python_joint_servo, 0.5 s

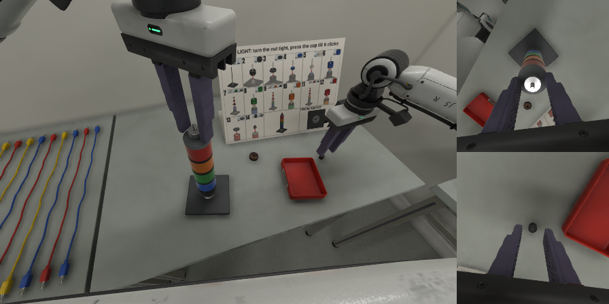R joints 69 61 -69 98 -99 93 19, 465 -351 46, 0 0 -100, -26 97 1, 34. L joints 98 15 -65 100 105 -115 -126, 365 31 269, -1 0 -100, 60 80 -1, 39. Torso joints 319. Base. Head -5 52. Camera 145 -7 481, 61 -5 -79, -9 -100 0
right.servo_j([1.203, 1.070, -1.207, 1.704, -1.732, 1.631, 0.335])
right.gripper.move(0.034)
left.servo_j([1.718, 0.256, -1.131, 1.748, 1.827, -2.005, -2.204])
left.gripper.move(0.039)
torso.move(0.319)
base.move(0.000, 0.000, 0.000)
head.move(-0.089, 0.909)

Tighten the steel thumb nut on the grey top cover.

left.servo_j([1.752, 0.269, -1.173, 1.745, 1.858, -1.967, -1.602])
head.move(-0.087, 0.909)
